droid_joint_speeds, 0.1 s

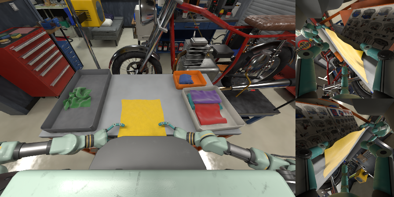R joints 8 58 -57 133 56 -27 -9, 287 -74 909, 28 83 -47, 15 45 88, 89, tips 0 -52 147, 46 26 147, -46 26 147. L joints 37 73 -96 130 118 4 -82, 281 145 909, 32 -82 -47, -16 44 -88, 89, tips 0 52 147, 45 -26 147, -45 -26 147. Torso joints 458. Base. Head 0 52. Camera 98 0 1487, 61 0 -79, 0 -100 0

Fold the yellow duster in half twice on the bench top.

[0.01, 0.06, -0.09, -0.08, 0.04, 0.17, -0.17, 0.53, 0.000, 0.027, 0.000, -0.020, -0.013, 0.000, 0.019, -0.007, 0.000, -0.79, 0.00, 0.85, -0.10, -0.13, -0.28, 0.15, 0.54, 0.000, -0.027, 0.000, -0.020, 0.013, 0.000, 0.020, 0.013, 0.000, 0.000, 0.000, 0.000, 0.00, 0.00, 0.00]
